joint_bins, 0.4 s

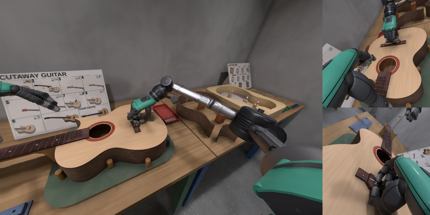R joints 78 51 -64 87 121 -72 -62, 521 -133 970, 0 25 -97, -1 97 25, 3, tips 18 34 106, 18 61 108, 6 43 75, -10 40 66, -22 39 60. L joints 66 51 -28 105 100 -83 -9, 482 154 1102, -6 -27 -96, -53 82 -20, 96, tips 15 12 123, 21 -106 124, 4 -106 125, -13 -107 122, -28 -104 102. Torso joints 229. Base. Camera 145 -42 1301, 74 -41 -54, -45 -89 6

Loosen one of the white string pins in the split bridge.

128 128 128 128 128 128 128 0 128 132 127 128 128 128 128 128 128 128 128 128 128 128 128 128 128 128 128 128 128 128 255 128 128 128 128 128 128 128 128 128 128 128 128 128 128 128 128 128 128 128
